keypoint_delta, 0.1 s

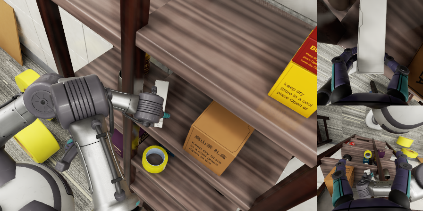R -74 463 203, 0 100 0, -92 0 39, 83, tips 0 -50 96, 8 49 97, -8 49 97. L 58 661 426, 17 87 45, 98 -11 -16, 38, tips 0 26 95, 8 -24 97, -8 -24 96. Camera 705, 8 82 57, 100 -10 0

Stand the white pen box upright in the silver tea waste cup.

R500500500 L500500500486501503514497498t500464482i500532487m500532487
